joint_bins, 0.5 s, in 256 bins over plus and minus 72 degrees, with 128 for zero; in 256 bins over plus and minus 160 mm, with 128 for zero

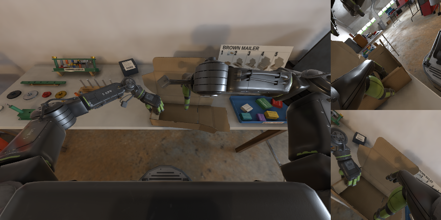R joints 85 35 -76 133 51 -103 88, 412 -80 951, 10 0 -100, 100 1 10, 96, tips 15 -12 123, 21 103 125, 4 106 125, -13 107 122, -28 103 103. L joints 62 32 -79 77 -63 62 102, 458 50 748, -5 -21 -98, 26 94 -22, 19, tips 17 -17 127, 22 -51 123, 7 -50 114, -11 -46 110, -22 -43 101. Torso joints 340. Base. Head 0 55. Camera 94 0 1297, 57 0 -82, 0 -100 0

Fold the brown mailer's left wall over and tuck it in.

108 122 107 126 100 131 143 255 128 128 128 128 128 128 128 128 128 128 128 128 128 128 128 128 128 128 128 128 128 128 9 128 128 128 129 129 127 128 128 128 128 128 128 128 129 127 129 128 128 128 128 128
